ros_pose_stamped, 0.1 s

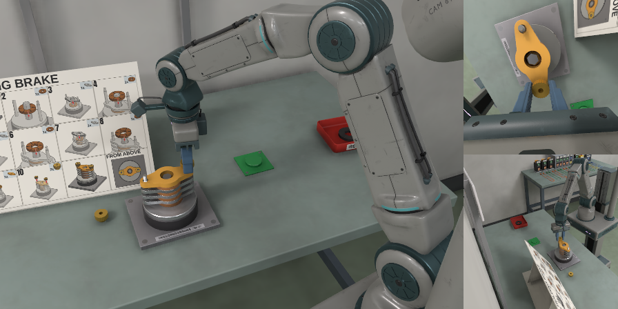R 533 181 990, 0 0 -100, 94 -35 0, 28. Camera -237 526 1657, 68 -40 -61, -52 -86 -1
pose: {position: {x: 0.5332, y: 0.1815, z: 0.9895}, orientation: {x: -0.822, y: -0.569, z: 0.000, w: 0.001}}
gripper: {position: 0.0279}

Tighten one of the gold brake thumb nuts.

pose: {position: {x: 0.5330, y: 0.1815, z: 0.9886}, orientation: {x: -0.923, y: -0.386, z: 0.000, w: 0.001}}
gripper: {position: 0.0000}
